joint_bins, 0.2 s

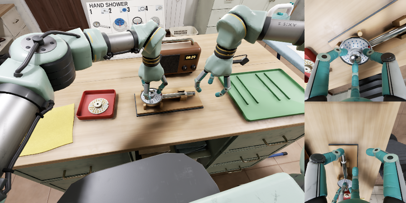R joints 108 63 -108 111 -115 103 51, 443 -347 119, 0 0 -100, -81 59 0, 63, tips 0 -39 146, 34 20 146, -34 20 147. L joints 96 -11 -103 60 -107 97 -55, 520 -131 77, 0 0 -100, -9 -100 0, 45, tips 0 30 147, 26 -15 146, -26 -15 147. Torso joints 362. Base. Head -15 50. Camera 101 -23 532, 62 -16 -77, -26 -97 0

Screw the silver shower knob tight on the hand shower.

128 128 128 128 128 128 128 113 128 128 128 128 128 128 128 128 128 125 128 132 126 124 132 204 80 128 128 128 128 128 128 128 128 128 128 128 128 128 128 128
